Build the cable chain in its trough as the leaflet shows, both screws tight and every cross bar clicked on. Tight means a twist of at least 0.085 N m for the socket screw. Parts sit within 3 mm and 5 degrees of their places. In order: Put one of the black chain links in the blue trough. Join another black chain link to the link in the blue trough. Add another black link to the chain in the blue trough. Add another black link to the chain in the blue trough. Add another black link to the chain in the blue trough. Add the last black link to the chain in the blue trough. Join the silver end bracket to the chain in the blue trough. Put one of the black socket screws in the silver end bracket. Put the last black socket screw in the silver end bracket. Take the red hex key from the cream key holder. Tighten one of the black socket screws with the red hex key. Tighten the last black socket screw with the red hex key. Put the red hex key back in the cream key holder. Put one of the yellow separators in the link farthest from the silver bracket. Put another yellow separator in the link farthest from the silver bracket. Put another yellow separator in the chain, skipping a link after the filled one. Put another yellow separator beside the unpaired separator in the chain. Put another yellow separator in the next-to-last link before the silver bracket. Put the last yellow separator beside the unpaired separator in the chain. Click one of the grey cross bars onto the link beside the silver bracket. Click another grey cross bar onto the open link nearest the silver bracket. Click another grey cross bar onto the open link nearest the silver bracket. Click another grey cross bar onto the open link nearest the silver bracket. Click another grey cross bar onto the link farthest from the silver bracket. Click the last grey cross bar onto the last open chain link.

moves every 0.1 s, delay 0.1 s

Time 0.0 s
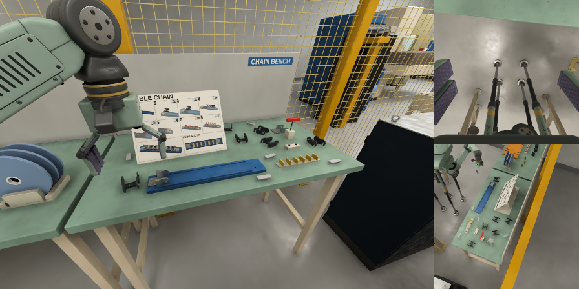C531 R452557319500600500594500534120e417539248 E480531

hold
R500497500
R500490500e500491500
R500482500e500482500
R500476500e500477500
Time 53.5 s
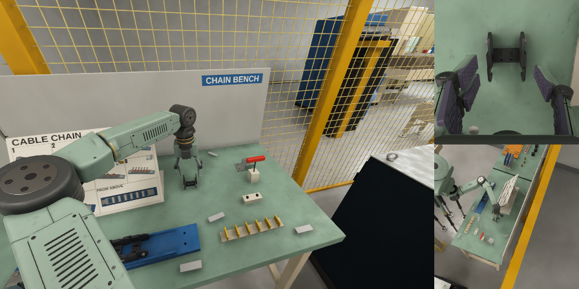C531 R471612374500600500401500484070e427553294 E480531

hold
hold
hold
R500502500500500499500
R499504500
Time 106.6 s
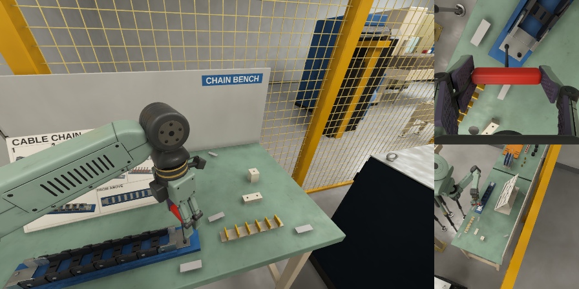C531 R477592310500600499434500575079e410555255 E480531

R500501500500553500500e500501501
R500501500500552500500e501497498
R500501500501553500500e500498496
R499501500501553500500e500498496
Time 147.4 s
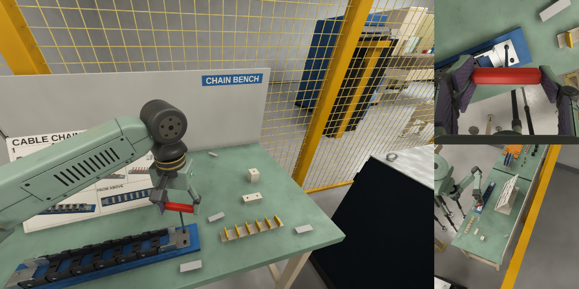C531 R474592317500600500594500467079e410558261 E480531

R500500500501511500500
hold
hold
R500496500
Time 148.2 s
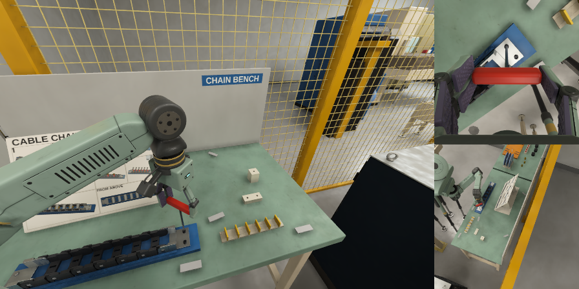C531 R475590317500600500590500457079e410557260 E480531

R501500500501450499500
R501500500501447499500e506481485
R500500500500445500500e504491494
R500500500500445500500e502495497
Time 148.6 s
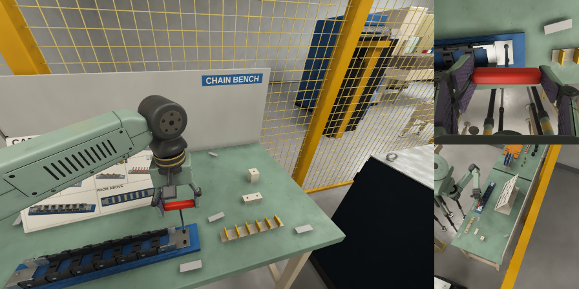C531 R475590317500600501593500536079e413546253 E480531

R501500501500445499500e500499500
R501499501500445499500e500500501
R500500501500445500500e499502501
R499500500500445500500e499504502
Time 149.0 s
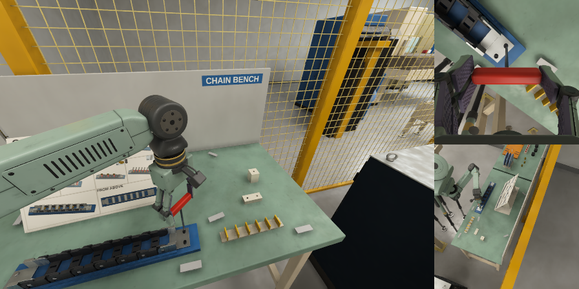C531 R475590317500600500545500589079e414545253 E480531

R500500500500444500500e499502502
R500500501500444500500e501497499
R500500501500445500500e500499500
R499500500500445500500e499501500
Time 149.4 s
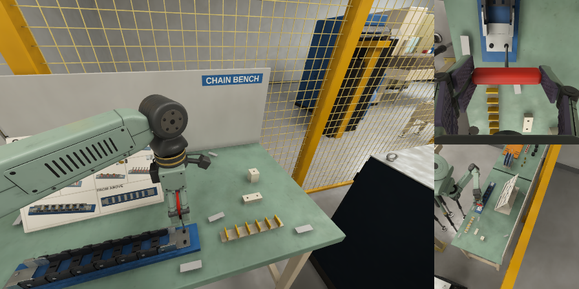C531 R475590318500600500464500593079e414545253 E480531

R499500500501445500500e500501500
R500500500500445500500e500500500
R500500500500445500500e499503502
R499500500500445500500e500500500
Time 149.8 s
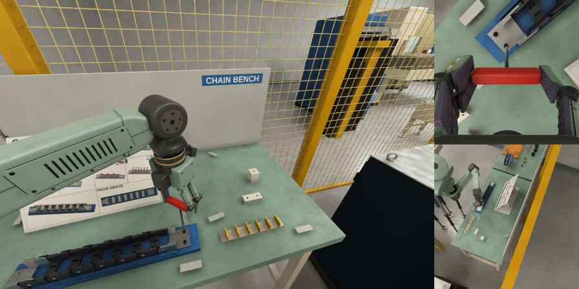C531 R475590318500600500403500526079e413546253 E480531

R499500500500445500500e501498498
R500499500500446500500e500498498
R500500500500445500500e500499499
R499500499500444500500e499502500
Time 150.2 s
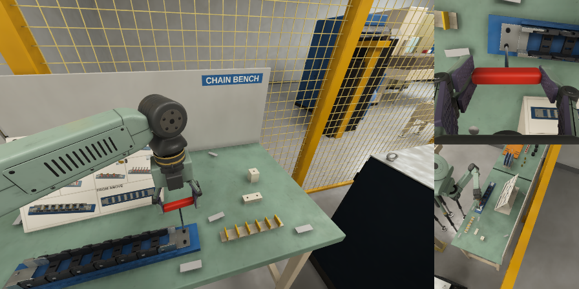C531 R474590318500600500416500446079e414545253 E480531

R499500499500445500500e499501499
R500500499501444500500e501498497
R501500499500448500500e500500499
R500501500500459500500e500500499
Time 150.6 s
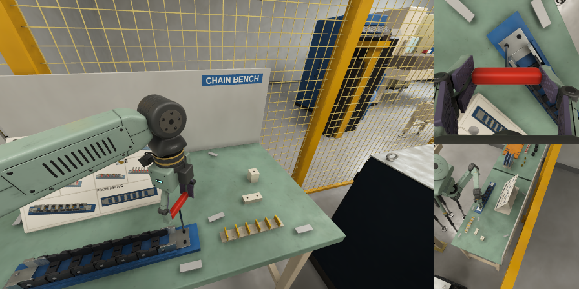C531 R474590317499600500482500402079e414545252 E480531

R500503500500474500500
R500505500500489500500
R500506500500498500500
R500504500500509499500
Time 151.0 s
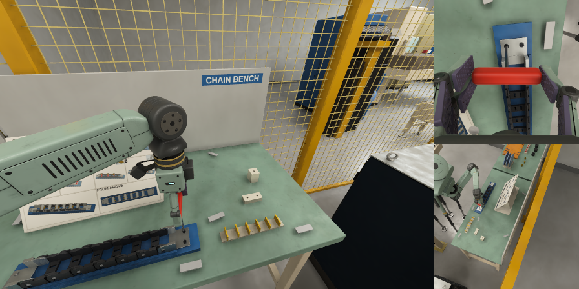C531 R474591317499600500515500401079e414544251 E480531

R500502500500521500500
R500501501500535500500
R500501501500546500500e492522514
R500501501500551500500
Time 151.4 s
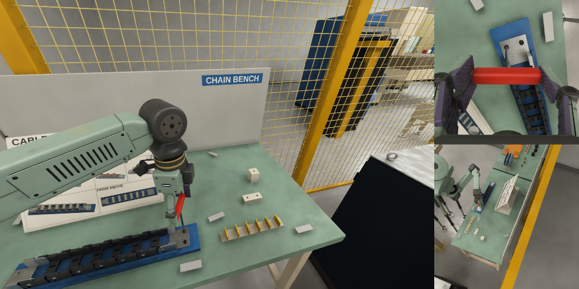C531 R474592317500600500486500401079e412549254 E480531

R500501500500552500500e495515509
R500501500500552500500e499503502
R500501500500553500500e499504502
R501501500500553500500e500503502
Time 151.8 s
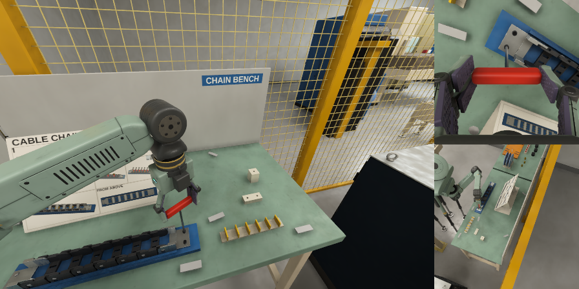C531 R474592318500600500421500438079e410555258 E480531

R501501501500552500500e500500500
R501501500500551500500e500500501
R500501500500552500500e500501501
R500501500500551500500e501498499
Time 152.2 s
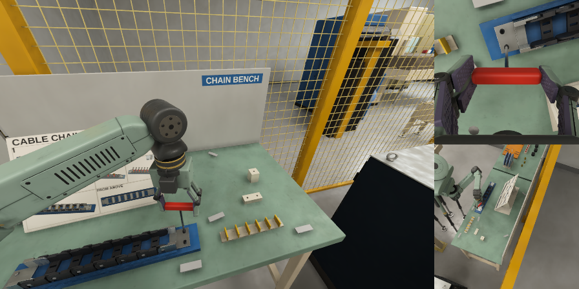C531 R475592318500600500401500512079e410555259 E480531

R500501500500552500500e500503502
R501501500500551501500e500503504
R501501500500552501500e501498500
R500501500500551500500e501496497
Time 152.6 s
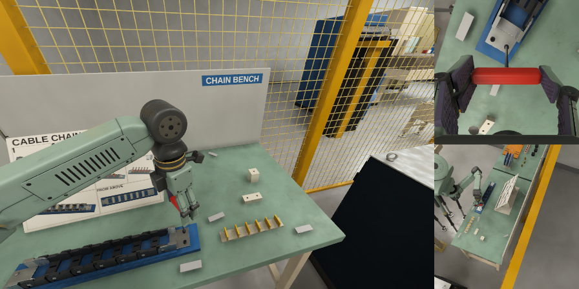C531 R475592317500600500438499578079e410556259 E480531

R500501500500552500500e500500499
R500501500500552500500e500501500
R500501500500552500500e500498498
R500501500500552500500e500497497
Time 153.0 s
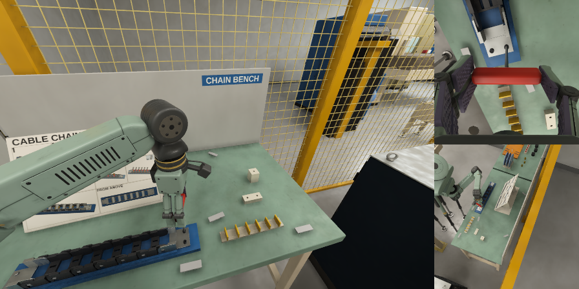C531 R475592317500600500510500599079e410555259 E480531

R500501500501551500500e499504501
R500501500501552500500e499504501
R499501500500552500500e500500499
R500501500500552500500e500500499
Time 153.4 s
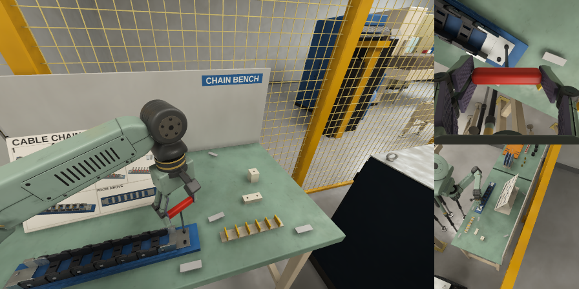C531 R475592317500600500577500564079e410556259 E480531

R500501500501551500500e500502500
R500501500501551500500e500499498
R500501500500548500500e498506503
R500501500500529500500
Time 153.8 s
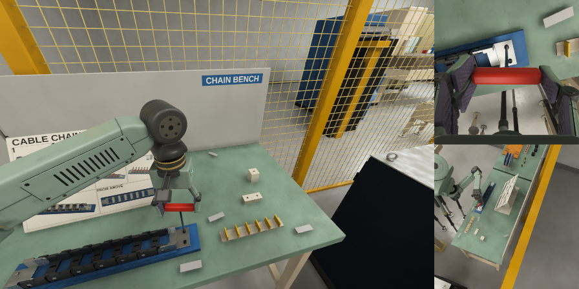C531 R475592317500600500600500491079e410555259 E480531

R500501500500511500500
hold
hold
R500498500500497499500
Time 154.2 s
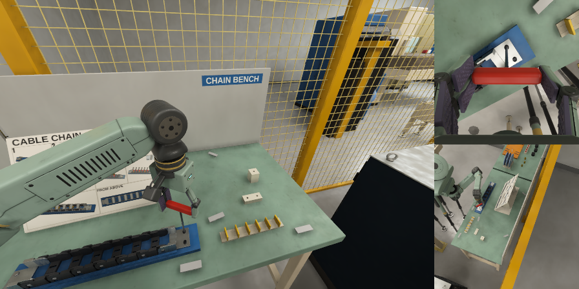C531 R475592317499600500594501466079e410558260 E480531

R500494500500493499500
R500490500500491500500
R502486501501491500500
R507487507500493500500
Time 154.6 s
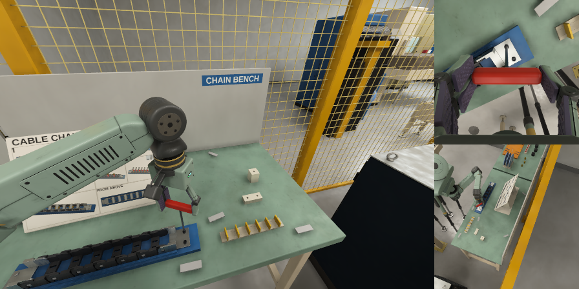C531 R475590317500600500597500475079e411554259 E480531

R515488515500494500500
R527488526500494500500e519475529
R538487536500492500500e528471540
R544488542500491500500e531484554
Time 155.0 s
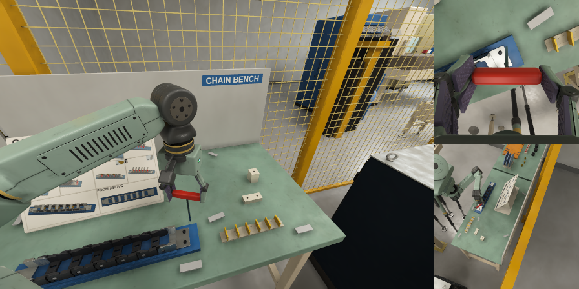C531 R481585323500600500599500483079e415548267 E480531

R545491542501491499500e532494555
R545492543501491499500e535501556
R546493543501491500500e540502553
R546495543501491500500
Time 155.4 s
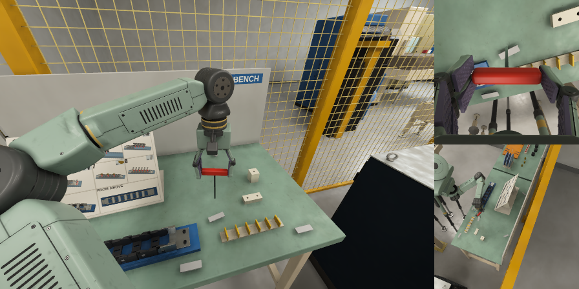C531 R503580344500600499600500499079e435543296 E480531

R546496544501490500500
R544497542502490499500
R544498543502491499500
R540500538501492500500
